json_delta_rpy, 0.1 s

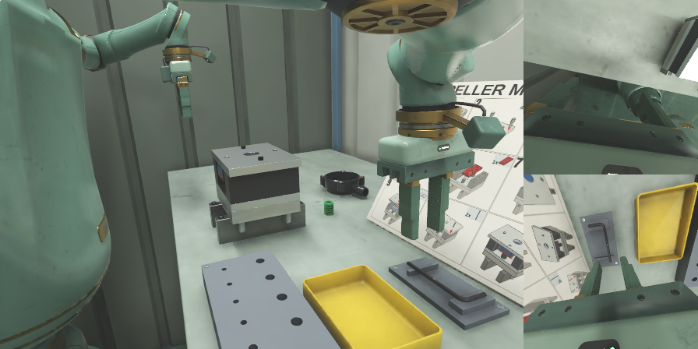R 568 -173 95, 2 -2 -100, -100 -8 -2, 34. L 316 371 232, 0 0 -100, 0 -100 0, 110. Base. Camera 265 -479 287, 26 92 -27, 95 -29 -7

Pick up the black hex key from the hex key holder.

{"right": {"position": {"x": 1.0, "y": -0.8, "z": -3.0}, "rotation": {"roll": -0.1, "pitch": 0.4, "yaw": -1.2}, "grip": 0.27}}
